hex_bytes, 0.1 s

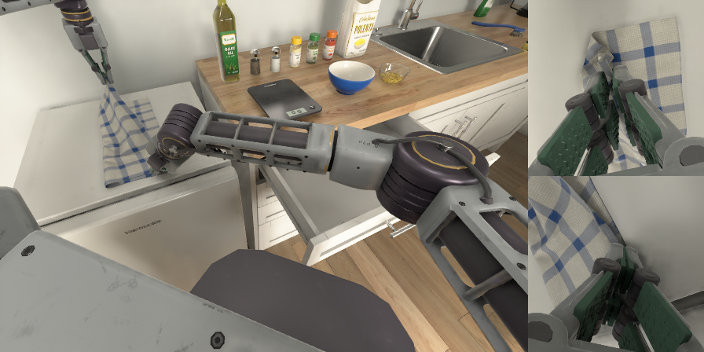R -278 442 412, -56 77 32, 66 64 -38, 0. L -497 331 693, -10 99 2, 84 8 54, 7. Camera 553, 0 76 65, 100 0 0

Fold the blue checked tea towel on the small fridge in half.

800800800800800800FEF814875852815804829F4F
